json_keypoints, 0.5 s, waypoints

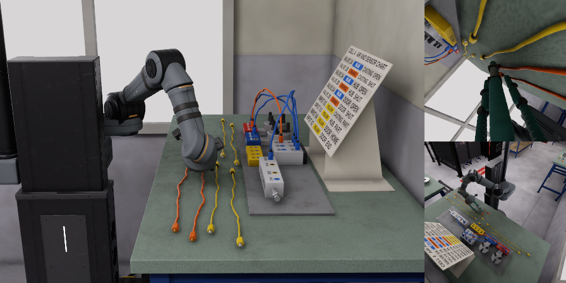R 25 -395 896, 89 -2 -46, -46 2 -89, 47. Base. Camera -1540 -414 1444, 96 -1 -29, -1 -100 -1
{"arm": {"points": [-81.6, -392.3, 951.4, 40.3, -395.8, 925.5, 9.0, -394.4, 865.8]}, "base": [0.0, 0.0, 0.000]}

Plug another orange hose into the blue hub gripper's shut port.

{"arm": {"points": [-67.5, -398.4, 935.0, 49.6, -401.9, 900.1, 27.5, -400.9, 858.1]}, "base": [0.1, 0.0, 0.000]}
